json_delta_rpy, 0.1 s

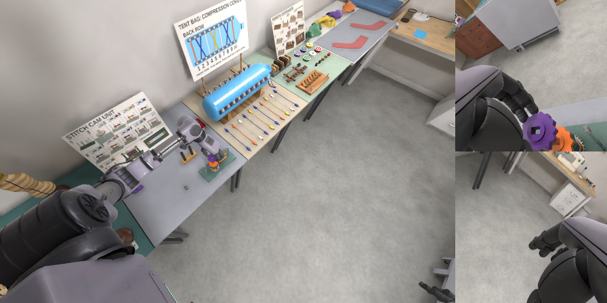R 455 -425 329, 0 0 -100, 100 0 0, 96, tips 15 -12 123, 26 105 124, 5 106 125, -16 106 122, -40 102 103. L 418 368 144, -1 0 -100, -41 91 0, 43, tips 15 -18 124, 23 -76 125, 5 -74 125, -12 -43 56, -28 -41 51. Base. Head 45 62. Camera 205 45 916, 33 33 -88, 71 -71 0

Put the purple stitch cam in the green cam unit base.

{"left": {"position": {"x": 0.0, "y": -1.4, "z": -3.0}, "rotation": {"roll": 0.0, "pitch": 0.0, "yaw": 0.5}, "grip": 0.29}}
